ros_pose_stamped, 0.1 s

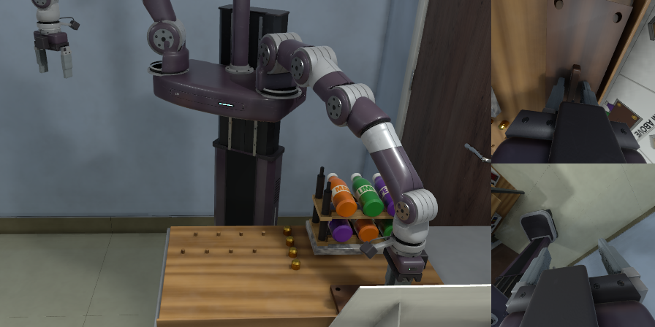R 214 -511 317, 0 0 -100, 0 -100 0, 94. L 386 631 42, -1 -2 -100, 86 52 -2, 34. Base. Camera 1273 692 752, -80 -40 -44, -46 89 4
right_pose: {position: {x: 0.2141, y: -0.5112, z: 0.3172}, orientation: {x: -1.000, y: 0.000, z: 0.001, w: 0.000}}
right_gripper: {position: 0.0940}
left_pose: {position: {x: 0.3857, y: 0.6309, z: 0.0420}, orientation: {x: 0.491, y: 0.871, z: -0.009, w: 0.000}}
left_gripper: {position: 0.0335}
base: {forward: 0.0000, left: 0.0000, turn_left: 0.000}

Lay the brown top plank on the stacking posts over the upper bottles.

right_pose: {position: {x: 0.2139, y: -0.5114, z: 0.3170}, orientation: {x: -1.000, y: 0.000, z: 0.000, w: 0.000}}
left_pose: {position: {x: 0.3859, y: 0.6307, z: 0.0347}, orientation: {x: 0.492, y: 0.871, z: -0.006, w: 0.000}}
base: {forward: -0.0001, left: 0.0000, turn_left: 0.000}
